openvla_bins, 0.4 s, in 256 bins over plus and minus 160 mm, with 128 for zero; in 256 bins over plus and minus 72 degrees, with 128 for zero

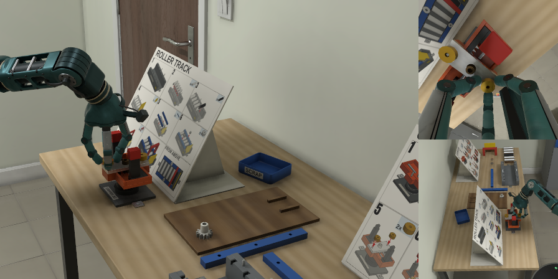R -234 46 1320, -2 92 38, -75 24 -62, 27, tips 0 -23 152, 19 11 152, -19 11 152. Base. Camera 646, 1 -92 -38

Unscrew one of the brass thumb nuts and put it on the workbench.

128 128 128 127 192 154 55 128 127 128 129 129 128 127 129 128 128 128 128
